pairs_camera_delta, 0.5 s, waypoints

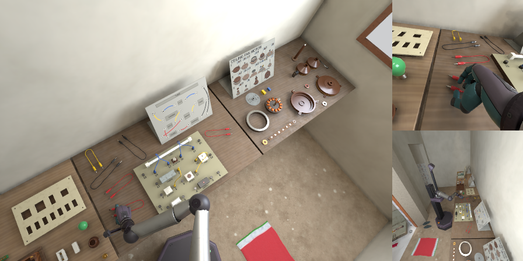R -442 472 1178, -51 43 75, -22 -90 37, 9, tips 17 30 106, 18 64 108, 6 44 74, -10 40 66, -21 39 60. Base. Camera 1323, 9 -40 -91

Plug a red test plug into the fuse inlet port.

position x=-2 y=+8 z=+20 grip=-1 thumb thumb_x=-1 thumb_y=+0 thumb_z=+0 index index_x=+0 index_y=+0 index_z=+0 middle middle_x=+0 middle_y=+0 middle_z=-1 ring ring_x=+0 ring_y=+0 ring_z=+0 little little_x=+0 little_y=+0 little_z=+0 | base forward=+0 left=+0 turn_left=+0.0
